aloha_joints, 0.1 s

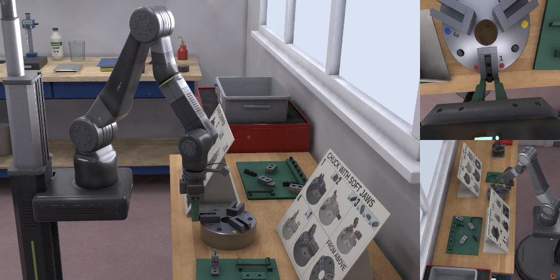R joints 30 40 104 0 36 149, 386 -262 75, 1 0 -100, 3 -100 0, 19. Torso joints 525. Base. Camera 332 -1647 805, 6 94 -33, 100 -6 1
[0.520, 0.692, 1.813, 0.000, 0.629, 2.594, 0.17, 0.525, 0.000, 0.000, 0.000]

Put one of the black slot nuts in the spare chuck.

[0.515, 0.694, 1.806, 0.002, 0.632, 2.597, 0.00, 0.525, 0.000, 0.000, 0.000]
